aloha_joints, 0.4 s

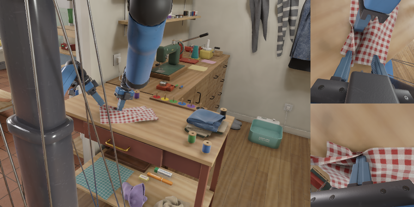R joints -37 34 49 16 -87 160, 470 152 836, -21 18 -96, 79 -55 -28, 0. L joints 25 -12 115 37 -98 -59, 393 216 891, 28 -52 -80, -68 -70 22, 46. Torso joints 738. Base. Camera -492 -530 1419, 82 40 -42, 46 -88 7
[0.439, -0.216, 1.999, 0.643, -1.711, -1.024, 0.49, -0.644, 0.601, 0.854, 0.274, -1.522, 2.800, 0.00, 0.738, 0.000, 0.000, 0.000]

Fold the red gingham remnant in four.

[0.497, -0.195, 1.955, 0.735, -1.737, -1.168, 0.49, -0.642, 0.609, 0.822, 0.271, -1.503, 2.795, 0.00, 0.738, 0.000, 0.000, 0.000]
